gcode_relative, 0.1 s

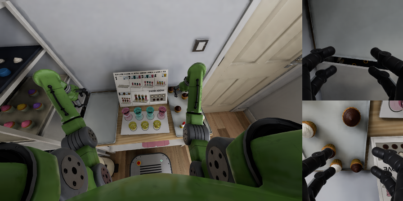R 526 -269 198, 20 1 -98, 0 100 1, 62, tips 19 -39 146, 18 39 146, -18 39 147, -18 -39 147. L 510 406 229, 21 0 -98, -98 0 -21, 57, tips 18 36 147, 18 -36 147, -18 -36 147, -18 36 147. Base. Camera 103 -6 786, 54 -5 -84, -9 -100 0

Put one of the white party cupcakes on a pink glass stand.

T1 G91 G1 X11.1 Y-13.4 Z-3.9 A0.0 B0.0 C0.0 S62.9
T2 G91 G1 X0.0 Y0.0 Z0.0 A0.0 B0.0 C0.0 S56.6
